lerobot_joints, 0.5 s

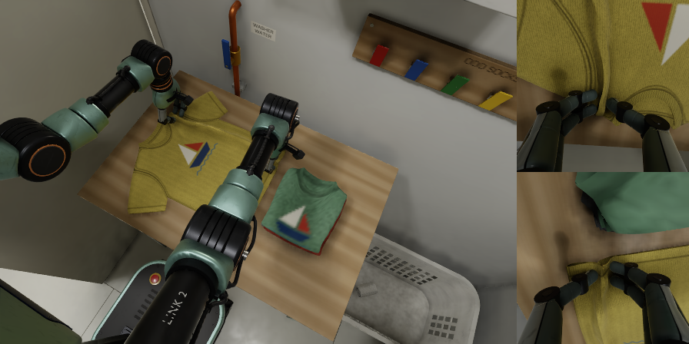R joints 40 -9 45 -7 -85 -170, 607 -151 816, 0 0 -100, -100 7 0, 16, tips 0 -15 142, 12 17 144, -12 17 144. L joints 35 -7 52 -5 -87 6, 596 177 816, 0 0 -100, -100 -4 0, 12, tips 0 13 142, 12 -16 144, -12 -16 144. Torso joints 787. Base. Camera 242 -287 1608, 36 18 -91, 48 -88 2
{"right_j1.pos": 39.6, "right_j2.pos": -8.9, "right_j3.pos": 44.6, "right_j4.pos": -7.2, "right_j5.pos": -84.5, "right_j6.pos": -169.7, "right_grip.pos": 12, "right_thumb_x.pos": 0.0, "right_thumb_y.pos": -15.5, "right_thumb_z.pos": 142.3, "right_index_x.pos": 11.5, "right_index_y.pos": 17.3, "right_index_z.pos": 144.3, "right_middle_x.pos": -11.5, "right_middle_y.pos": 17.3, "right_middle_z.pos": 144.2, "left_j1.pos": 35.3, "left_j2.pos": -6.5, "left_j3.pos": 52.3, "left_j4.pos": -5.5, "left_j5.pos": -87.3, "left_j6.pos": 6.1, "left_grip.pos": 10, "left_thumb_x.pos": 0.0, "left_thumb_y.pos": 13.3, "left_thumb_z.pos": 141.9, "left_index_x.pos": 11.5, "left_index_y.pos": -15.9, "left_index_z.pos": 144.0, "left_middle_x.pos": -11.5, "left_middle_y.pos": -16.0, "left_middle_z.pos": 144.1, "t1.pos": 787.4, "forward.pos": 0.0, "left.pos": 0.0, "turn_left.pos": 0.0}

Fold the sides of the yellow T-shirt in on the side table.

{"right_j1.pos": 39.8, "right_j2.pos": -8.9, "right_j3.pos": 44.2, "right_j4.pos": -7.2, "right_j5.pos": -84.3, "right_j6.pos": -169.6, "right_grip.pos": 26, "right_thumb_x.pos": 0.0, "right_thumb_y.pos": -23.5, "right_thumb_z.pos": 145.9, "right_index_x.pos": 11.5, "right_index_y.pos": 23.8, "right_index_z.pos": 146.8, "right_middle_x.pos": -11.5, "right_middle_y.pos": 23.7, "right_middle_z.pos": 146.7, "left_j1.pos": 35.5, "left_j2.pos": -6.5, "left_j3.pos": 51.9, "left_j4.pos": -5.4, "left_j5.pos": -87.2, "left_j6.pos": 6.1, "left_grip.pos": 28, "left_thumb_x.pos": 0.0, "left_thumb_y.pos": 26.2, "left_thumb_z.pos": 145.3, "left_index_x.pos": 11.5, "left_index_y.pos": -25.9, "left_index_z.pos": 146.5, "left_middle_x.pos": -11.5, "left_middle_y.pos": -24.5, "left_middle_z.pos": 146.8, "t1.pos": 787.3, "forward.pos": -0.1, "left.pos": -0.1, "turn_left.pos": 0.0}
